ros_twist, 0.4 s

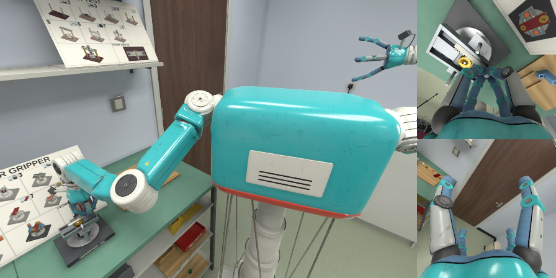R 363 -235 620, 31 94 -14, 94 -33 -8, 126, tips 0 -73 123, 72 0 123, 0 72 123, -72 0 123. L -214 652 105, 0 0 -100, 36 93 0, 3, tips 0 8 123, 7 0 123, 0 -8 123, -9 0 123. Base. Camera -559 65 668, 85 28 -45, 31 -95 1

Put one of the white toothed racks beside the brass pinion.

right_twist: {linear: {x: 0.000, y: 0.000, z: 0.000}, angular: {x: 0.00, y: 0.00, z: 0.00}}
right_gripper: {position: 0.126}
right_thumb: {thumb_x: 0.000, thumb_y: 0.000, thumb_z: 0.000}
right_index: {index_x: 0.000, index_y: 0.000, index_z: 0.000}
right_middle: {middle_x: 0.000, middle_y: 0.000, middle_z: 0.000}
right_ring: {ring_x: 0.000, ring_y: 0.000, ring_z: 0.000}
left_twist: {linear: {x: 0.000, y: 0.000, z: 0.000}, angular: {x: 0.00, y: 0.00, z: 0.00}}
left_gripper: {position: 0.007}
left_thumb: {thumb_x: 0.000, thumb_y: 0.035, thumb_z: 0.015}
left_index: {index_x: 0.046, index_y: 0.000, index_z: 0.026}
left_middle: {middle_x: 0.000, middle_y: -0.046, middle_z: 0.023}
left_ring: {ring_x: -0.046, ring_y: 0.000, ring_z: 0.024}
cmd_vel: {linear: {x: 0.000, y: 0.000}, angular: {z: 0.000}}
